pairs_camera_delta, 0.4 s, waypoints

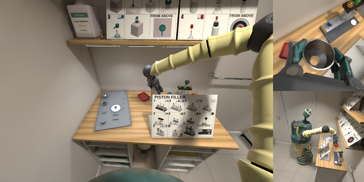R 175 -13 793, 39 52 75, 58 50 -65, 78. Base. Camera 642, 0 -79 -61

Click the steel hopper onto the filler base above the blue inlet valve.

position x=+102 y=-52 z=+21 rotation rx=+9.3 ry=+7.3 rz=-11.1 grip=-9
